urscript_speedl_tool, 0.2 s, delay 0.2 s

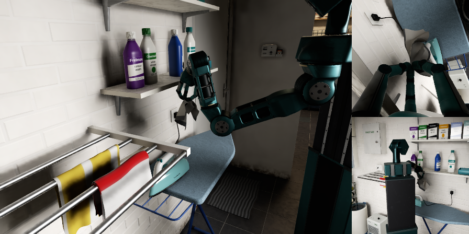R 33 254 1019, -24 89 39, -10 38 -92, 1, tips 0 -7 150, 11 6 150, -6 3 149. Camera 1533, -1 33 95, 100 4 0

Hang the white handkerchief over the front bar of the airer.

speedl(in_tool([-0.102, 0.113, -0.161, 0.00, -0.30, -0.21]), a=5)
rq_move(255)
set_thumb([0.000, 0.000, 0.000])
set_index([0.000, 0.000, 0.000])
set_middle([0.000, 0.000, 0.000])
